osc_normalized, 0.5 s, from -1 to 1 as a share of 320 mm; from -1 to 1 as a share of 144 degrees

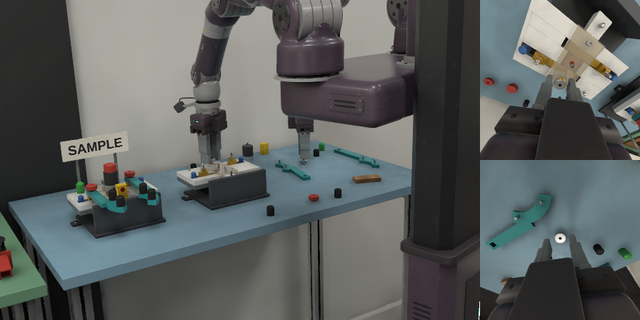R 483 -293 36, 1 -1 -100, 72 -70 1, 37. L 537 28 87, 1 0 -100, -13 99 0, 30. Base. Camera -671 1072 527, 70 -66 -27, -70 -71 -5

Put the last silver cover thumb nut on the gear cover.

[0.000, 0.000, 0.000, 0.000, 0.000, 0.000, 0.22, -0.002, -0.003, -0.002, -0.004, 0.001, 0.414, 0.35, 0.000, 0.000, 0.000]
